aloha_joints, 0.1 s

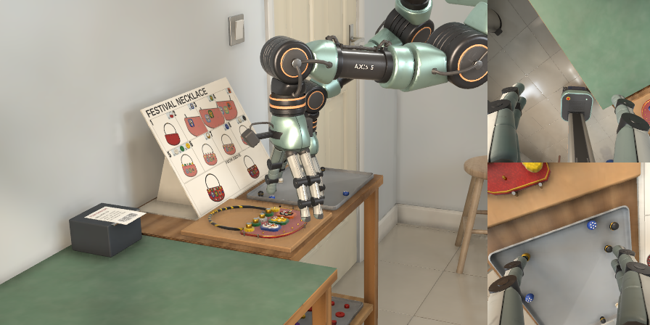R joints -23 33 92 23 -65 72, 293 -457 44, 6 -14 -99, 38 -91 16, 126, tips 0 -74 146, 12 74 147, -12 74 147. L joints 41 -12 58 -9 -99 96, 614 134 243, 0 0 -100, 0 -100 0, 126, tips 0 75 145, 12 -74 147, -12 -74 147. Torso joints 945. Base. Camera 1195 1283 699, -38 -88 -29, -91 41 -4
[0.714, -0.201, 1.012, -0.154, -1.735, 1.678, 1.00, 0.000, 0.075, 0.145, 0.012, -0.074, 0.147, -0.012, -0.074, 0.147, -0.407, 0.576, 1.608, 0.406, -1.139, 1.264, 1.00, 0.000, -0.074, 0.146, 0.012, 0.074, 0.147, -0.012, 0.074, 0.147, 0.945, 0.000, 0.000, 0.000]

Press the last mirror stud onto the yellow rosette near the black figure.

[0.714, -0.201, 1.013, -0.154, -1.735, 1.678, 1.00, 0.000, 0.075, 0.145, 0.012, -0.074, 0.147, -0.012, -0.074, 0.147, -0.408, 0.574, 1.612, 0.406, -1.145, 1.264, 0.97, 0.000, -0.067, 0.146, 0.012, 0.066, 0.147, -0.012, 0.066, 0.147, 0.945, 0.000, 0.000, 0.000]
